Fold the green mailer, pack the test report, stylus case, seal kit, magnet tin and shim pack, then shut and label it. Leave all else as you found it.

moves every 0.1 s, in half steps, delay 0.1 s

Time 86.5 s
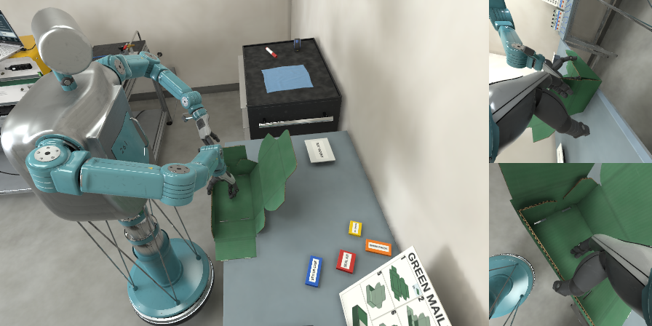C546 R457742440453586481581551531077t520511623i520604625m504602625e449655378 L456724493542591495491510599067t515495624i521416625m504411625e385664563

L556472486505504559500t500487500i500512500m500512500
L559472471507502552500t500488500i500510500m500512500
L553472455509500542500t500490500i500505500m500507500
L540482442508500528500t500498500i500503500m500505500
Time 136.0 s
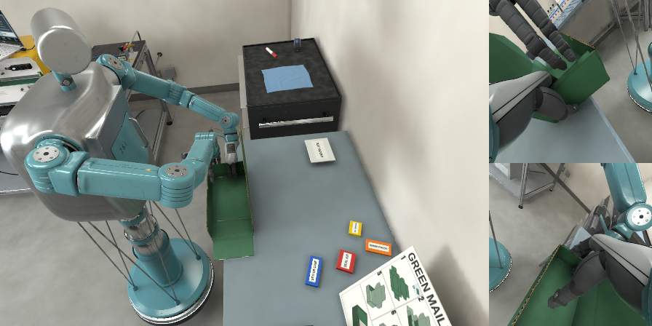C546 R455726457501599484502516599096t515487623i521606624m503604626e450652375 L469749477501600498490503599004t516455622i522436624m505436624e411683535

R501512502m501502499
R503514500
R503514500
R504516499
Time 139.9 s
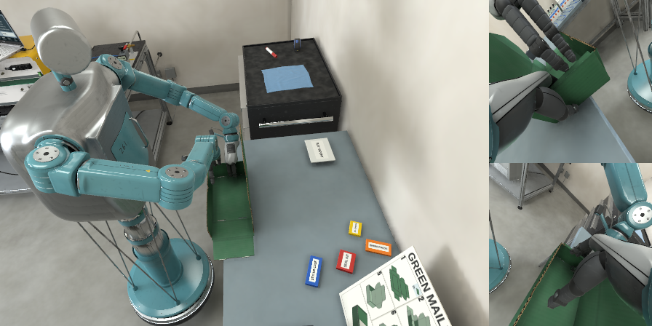C546 R454726457500599485502515599096t515488623i521601626m504611624e450651373 L469749477501600497490503599004t516456622i522437624m505436624e411683535

R420506484m500496501
R434528488m500495501 Lt500495498m500502500
R468542493 Li499503500
R500544497
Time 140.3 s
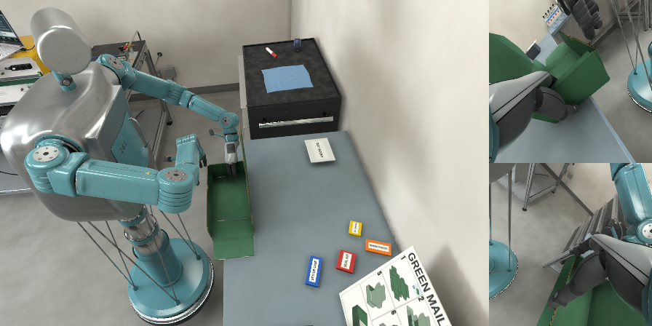C546 R438728454501599484502516599096t515488623i521601626m504608625e449655371 L469749477501600498490503599005t516456622i522437624m505436624e411683535

R520530502
R524512503
R522502505
R520502504e504490505
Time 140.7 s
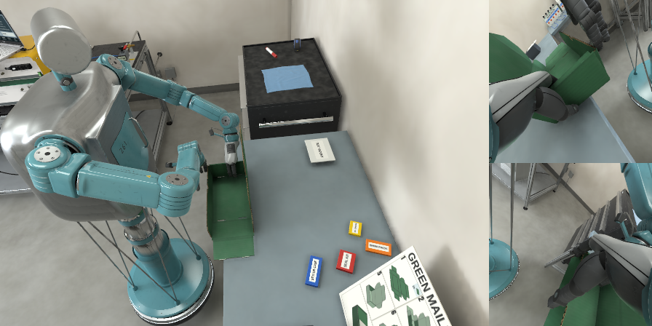C546 R441733454500599483502517599096t515488623i521601626m504607625e448657371 L469749477501600498490503599005t516456622i521437624m505436624e411683535

R517502504
R515502503
Rm498500500
hold
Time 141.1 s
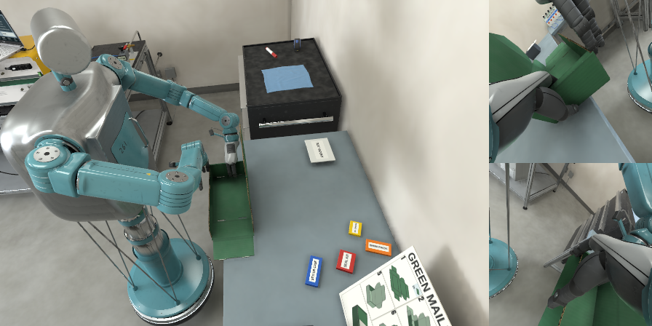C546 R443733454500599484501516599096t515488623i521601626m506606625e449655372 L469749477501600498490503599005t516456622i521437624m505436624e411683535

hold
Rm497501500
hold
hold
hold
Rm497501499
hold
hold
Rm497501500
hold
hold
Rm496501500
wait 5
Rm497501500
hold
hold
hold
Rm498502499
hold
R501500502 Lt501489496i499507499m500504500
R490496501 Lt501487494i499508498m500505499
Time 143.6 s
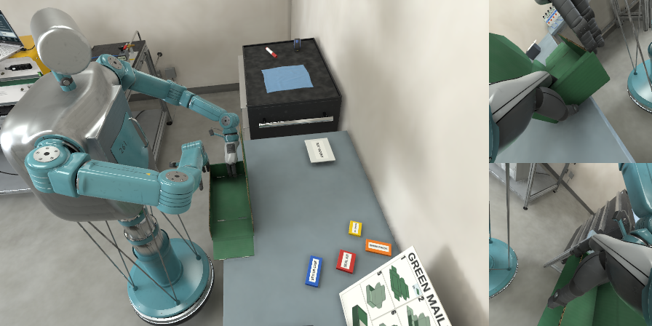C546 R443733454500599484501516599096t515488623i521601626m504606625e449655372 L469749477501600498490503599005t516456622i521437624m505436624e411683535

R488482502 Lt501486494
R494464502m500499500
R518458509m502499501
R543468516
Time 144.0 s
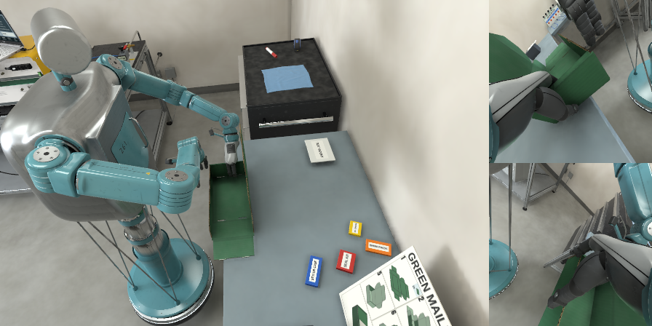C546 R441727454501599484502516599096t515488623i521601626m502607625e449654371 L469749477501600497490503599004t516456622i521437623m504436624e411683535

R564486519
R571502521
R557512515
R529518507
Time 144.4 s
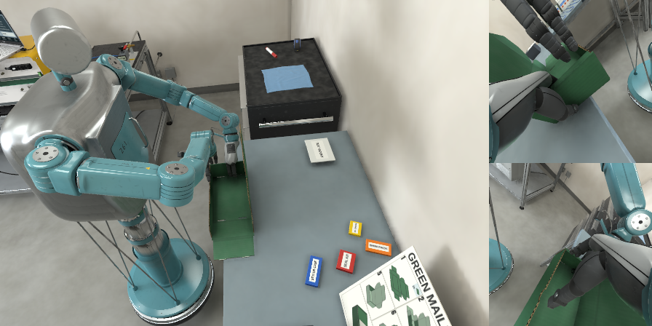C546 R454725458500599483502517599096t515488623i521602626m504607626e450651374 L469749477501600497490503599004t516456622i521437623m504436624e411683535

R511518504
R504516502
R504516499m500499500
R503518497
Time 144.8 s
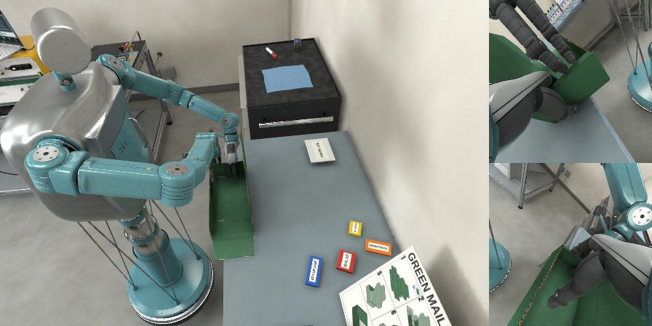C546 R456727458501599485502515599096t515488623i521602626m504607625e450653376 L469749477501600497490503599004t516456622i521437623m504436624e411683535

R503522495
R503524495
R504526492
R504528492i500505498
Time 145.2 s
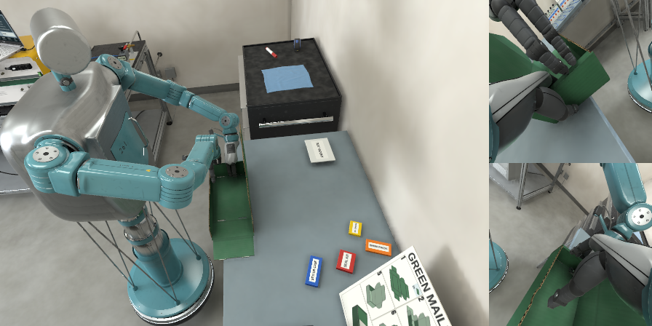C546 R456728459501599487501513599096t515488623i521602626m504607624e449654375 L469749477501600498490503599004t516456622i521437623m504436624e411683535

Ri500506498e500500513
hold
Ri501507498m500495503
Rm500494502
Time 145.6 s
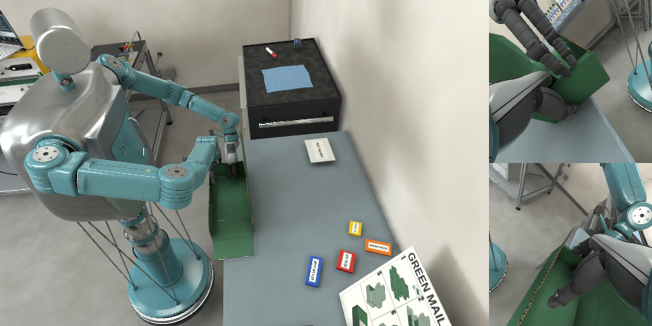C546 R456729458501599488501512599096t515488623i521603625m504611624e449653374 L469749477501600498490503599004t516456622i521437623m504436624e411683535

Ri501507497m499492502
hold
Rm499491502
Ri500500501m499492503
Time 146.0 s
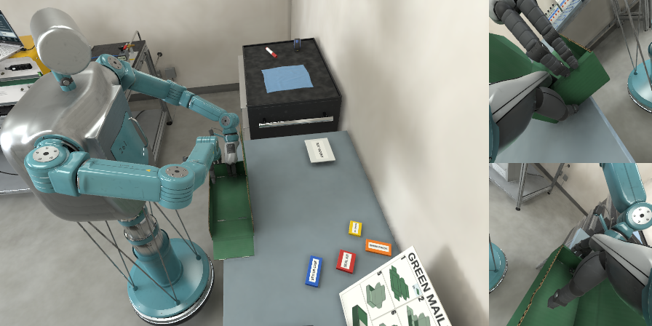C546 R456729459501599488501512599096t515487622i522610622m504609624e449653375 L469749477501600497490503599004t516456622i521437623m504436624e411683535

Ri500497502m499492503
Ri500496502
Rm499491503
hold
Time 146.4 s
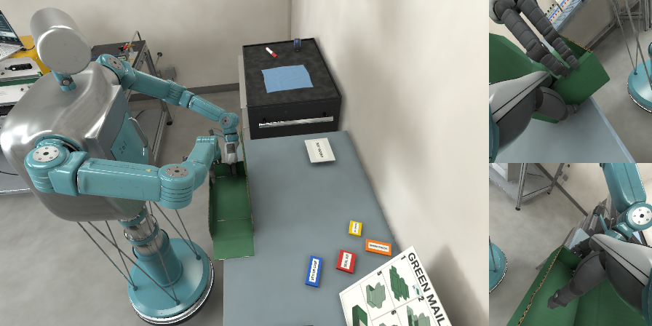C546 R456729459501599488501512599096t515487622i522608624m504608625e449653375 L469749477501600497490503599004t516456622i521437623m504436624e411683535

Ri499498500m499491503
hold
Rm499491503
hold
hold
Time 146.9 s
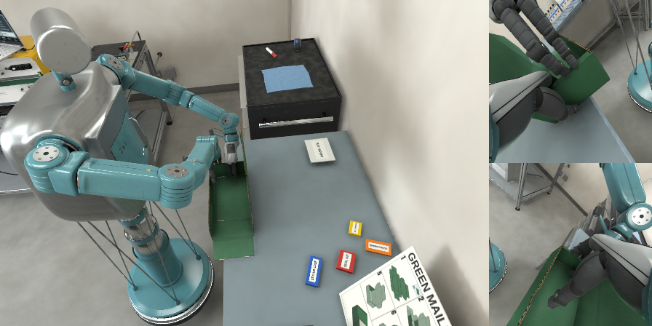C546 R456729459501599489501511599096t515488623i521604625m504607625e449653375 L469749477501600497490503599004t516455622i521437623m504436624e411683535

hold
Ri500502499m499491502
Ri501503499
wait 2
Ri500503499
Rm500491502
hold
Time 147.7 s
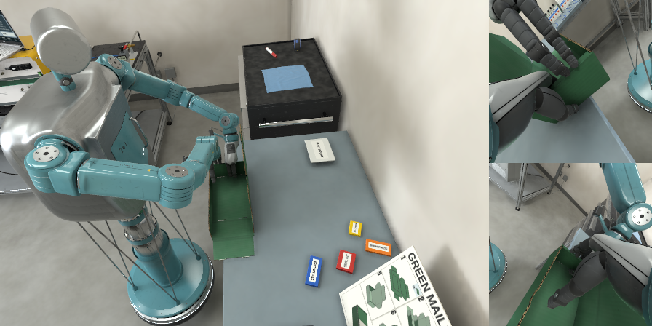C546 R456729459501599489501511599096t515488623i521606624m504607625e449653375 L469749477501600497490503599004t516455622i521437623m504436624e411683535

Ri500499500
hold
hold
Rm499490502 Lt501489496i499507499m500504500
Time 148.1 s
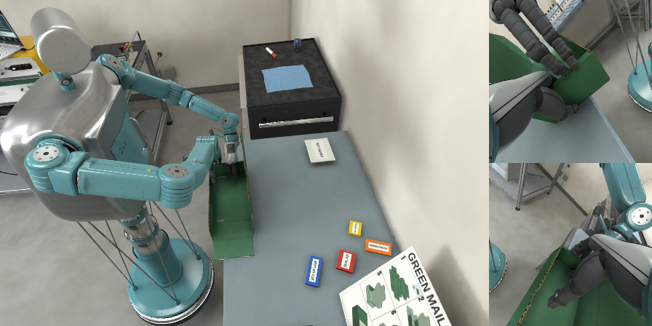C546 R456729459501599488501512599096t515487623i521606624m504607625e449653375 L469749477501600497490503599004t516456622i521437623m504436624e411683535

R502524487m499490503 Lt501493498i499504500m500503500
R502526487 Lt500496498i499503500m500502500
Lt500498499i500501500m500501500
R504528486m499489503 Lt500499500i500500501
Lt500499500m500500501
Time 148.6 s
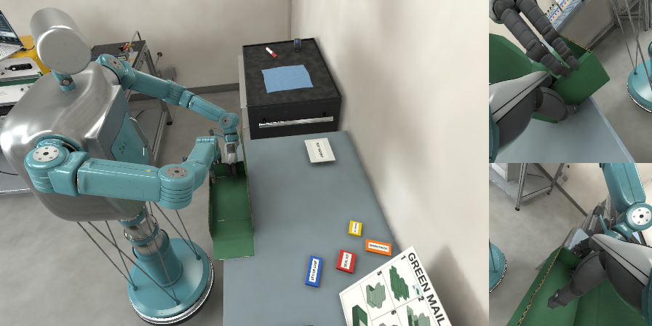C546 R456729459501599489501511599096t515487623i521606624m504608625e449653374 L469749477501600498490502599005t516456622i521437623m504436624e411683535

Lt500500501i500499501
R502528487m499488503
Lt500501500
hold
Rm499488503 Li499498501
Ri500499501
Rm499487503 Lm500499501
Ri500498500 Li500498502
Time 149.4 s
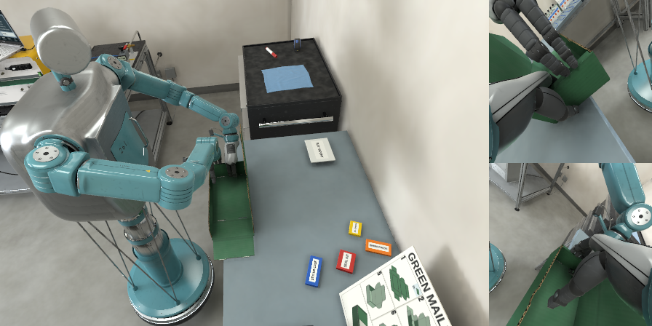C546 R456729459502599490501510599096t515487623i521606624m504607625e449654374 L469749477501600498490502599007t515458623i521437623m504436623e411683535

hold
Ri500498500
Ri500497501m498487503
Ri500496502
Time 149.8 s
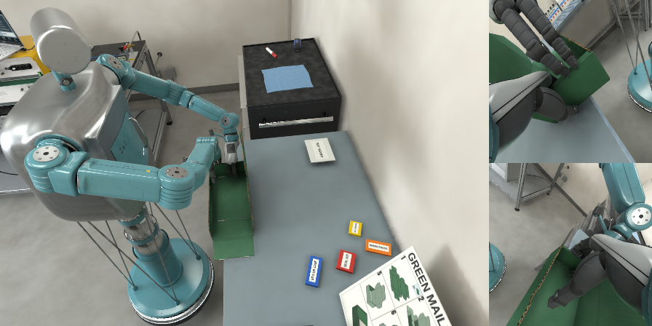C546 R456729459502599490501510599096t515487623i521605624m504607625e449654374 L469749477501600498490503599007t516458623i521437623m505436624e411683535

Ri499493502
hold
Ri500493502m499487503
Ri500493502 Lt500501500
Ri500492502
Ri500492502
